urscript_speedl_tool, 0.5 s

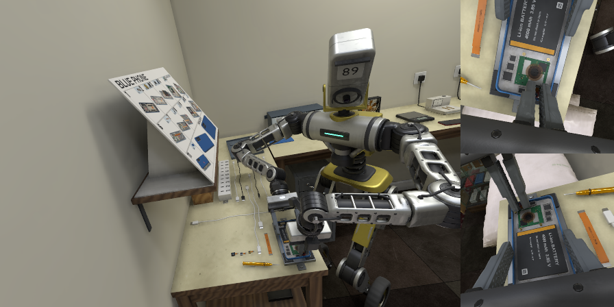R 107 579 589, 2 56 -83, -100 0 -3, 68. L 130 579 501, -8 96 25, 100 7 3, 7. Base. Camera 612, -7 41 91, 99 17 0

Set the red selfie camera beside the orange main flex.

speedl(in_tool([0.000, 0.000, 0.000, 0.00, 0.00, 0.00]), a=5) # right
rq_move(97) # right
speedl(in_tool([0.001, -0.002, -0.002, 0.00, 0.00, 0.00]), a=5) # left
rq_move(239) # left
set_base([0.000, 0.000, 0.000])
